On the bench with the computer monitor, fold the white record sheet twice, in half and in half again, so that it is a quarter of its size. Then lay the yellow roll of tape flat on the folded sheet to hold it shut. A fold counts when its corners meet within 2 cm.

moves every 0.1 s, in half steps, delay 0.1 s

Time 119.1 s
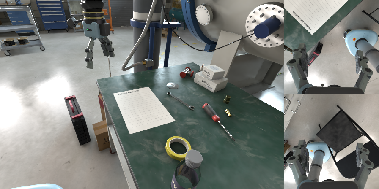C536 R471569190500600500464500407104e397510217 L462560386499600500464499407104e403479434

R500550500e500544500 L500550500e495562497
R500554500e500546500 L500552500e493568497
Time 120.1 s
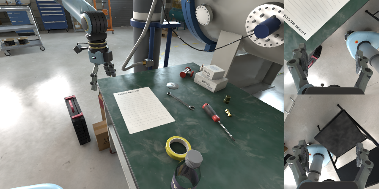C536 R471592190500600500465500407104e396534217 L462584386500600499464499407104e405497434

R500544500e500550500 L501548496e532496485
R498536500e500550500 L500540498501500504500e493562504
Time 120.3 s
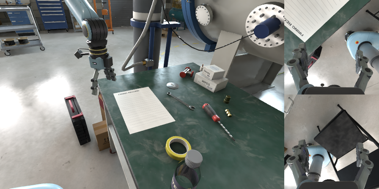C536 R471598190500600500464500407104e397539217 L462589386499600500465499407104e412488431

R498520500e500540500 L498528500e482572510
R500508500 Le489538504
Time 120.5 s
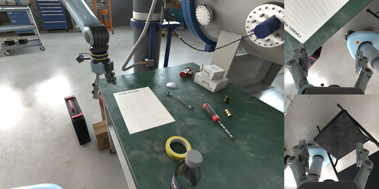C536 R471601190500600500464500407104e397545217 L462593386498600500465499407104e412494431

hold
hold
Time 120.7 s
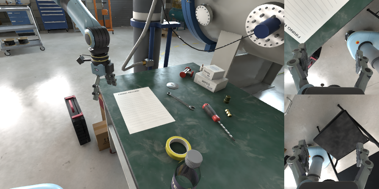C536 R471602190500600500464500407104e397548217 L462594386498600500464499407104e411499432

R498500500
hold
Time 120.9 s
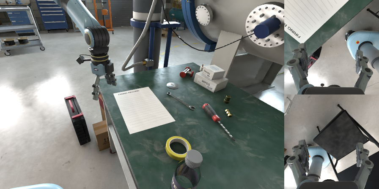C536 R471602190500600500464500407104e397547217 L462594386498600500464499407104e411499432

L502500502e495510503
L510502508502494498500e463584510
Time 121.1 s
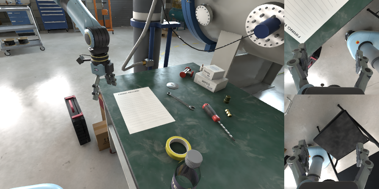C536 R471602190500600500464500407104e397547217 L462594386498600500464499407104e411499432

L520506506500490500500e447648501
L523510501500486500500e462642484
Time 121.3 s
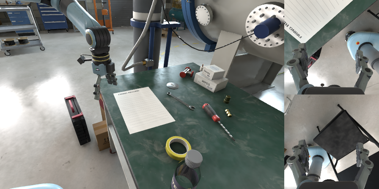C536 R471602189500600500464500407104e397547217 L464594387498600500467500406104e408505433

L524510499500486500500
L531510502502484500500
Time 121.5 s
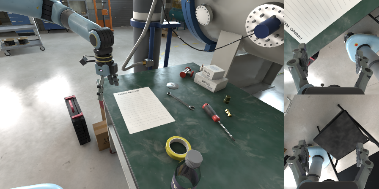C536 R471602190500600500464500407104e397547217 L466595387498600500472499404104e404521432

L544514507502476498500
L557518510500470498500
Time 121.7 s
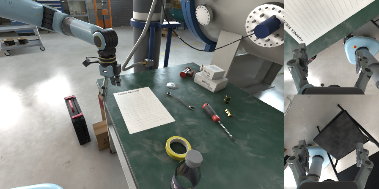C536 R471602189500600500464500407104e397547217 L470596387498600500478499402104e403530429

L563518509500468498500
L563518507502466498500
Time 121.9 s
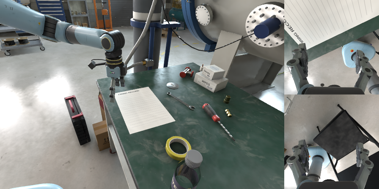C536 R471602190500600500464500407104e397547217 L478599388499600499492499400104e406543420

L563518509502466498500
L563518509502466498500
